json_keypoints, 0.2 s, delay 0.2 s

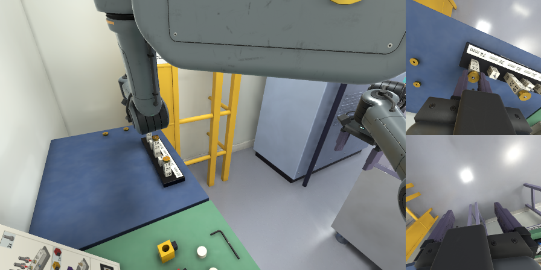R 300 -340 178, 0 0 -100, -87 -50 0, 94. L 413 457 114, 0 0 -100, -60 -80 0, 26. Base. Camera -324 13 538, 84 20 -50, 25 -97 3
{"right": {"points": [300.1, -340.5, 297.9, 349.6, -311.9, 177.9, 250.8, -368.9, 177.8]}, "left": {"points": [412.9, 456.7, 234.3, 399.3, 438.7, 114.2, 426.7, 475.3, 114.3]}, "base": [0.0, 0.0, 0.000]}

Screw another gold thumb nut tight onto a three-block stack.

{"right": {"points": [300.2, -340.9, 298.1, 349.7, -312.3, 178.1, 251.0, -369.2, 178.0]}, "left": {"points": [413.7, 456.9, 233.2, 404.0, 456.3, 113.2, 423.9, 457.8, 113.3]}, "base": [0.1, 0.2, 0.000]}
